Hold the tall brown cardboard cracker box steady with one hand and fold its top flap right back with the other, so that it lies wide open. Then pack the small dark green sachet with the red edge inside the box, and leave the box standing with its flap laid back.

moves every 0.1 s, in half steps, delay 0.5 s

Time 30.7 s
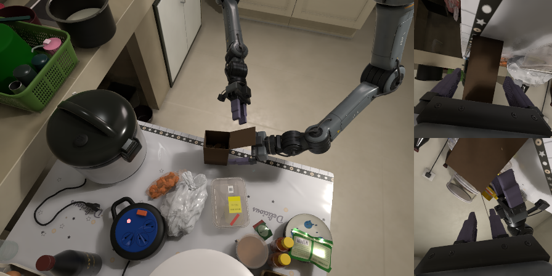C562 R526689365503498400557582501030e519661506 L525708348407537505496502400094e641656389

R502498469500500500500 L534476421524456476500
R502498472 L524480431526456475500
R501496475501500501470 L515484439524456476500
R501498486 L509486444524456476500
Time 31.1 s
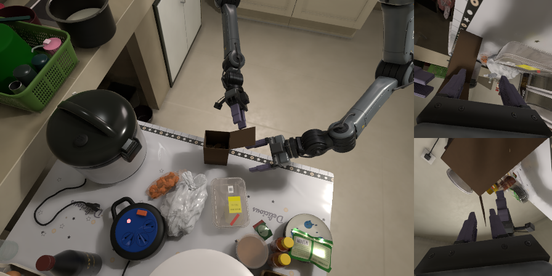C562 R527690360507490401551586495030e519661499 L537700329415550487524516404054e648653391

R500500497 L507488448526458475500
L507492451524458473500
R499500499 L507498451524456473500
L506508452526456475500
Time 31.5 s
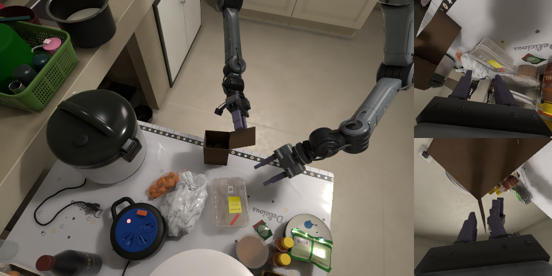C562 R527690355507491401551586496030e520660493 L542696316430567474554524419048e645653386

L504520451526456475500
L506538449526456475500
L506554449526456475500
L504570451524460476500
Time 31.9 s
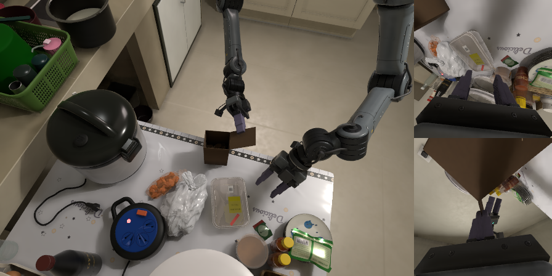C562 R527690354507491401551586496000e520660492 L543695303458585469584523451048e633654374

L503578455521464479500
L505568463517470483500
L504548475511480488500
L502526487505490493500
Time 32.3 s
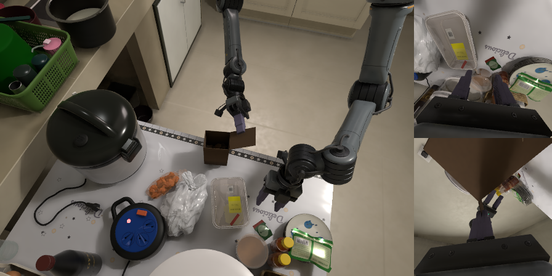C562 R527690354507491401551586496000e520660492 L545703293482595475597514481048e612651362

hold
L501502501
L501502501
hold
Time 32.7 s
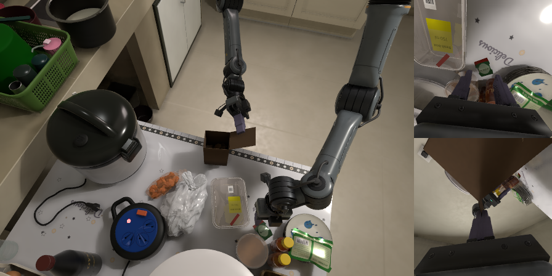C562 R527690354507491401551586496000e520660492 L545716285500599486600501504048e600644353

hold
L499528496
L498554491
L500554492
